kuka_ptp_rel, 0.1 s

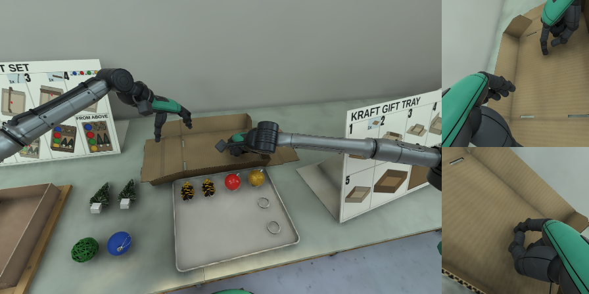R joints 74 59 -88 113 -145 60 -110, 520 -188 9, 2 1 -100, 100 0 2, 0, tips 32 78 94, 29 109 122, 5 41 64, -10 38 59, -22 38 54. L joints 80 25 -71 72 85 -61 -23, 602 9 97, 1 0 -100, -43 90 0, 96, tips 15 10 123, 21 -103 125, 4 -104 126, -12 -104 122, -28 -101 104. Torso joints 230. Base. Head -14 38. Camera 142 -21 482, 67 -19 -72, -24 -97 3

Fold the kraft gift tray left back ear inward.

L: PTP_REL {A1 0.32, A2 0.64, A3 -0.41, A4 0.44, A5 -2.02, A6 0.51, A7 3.63}
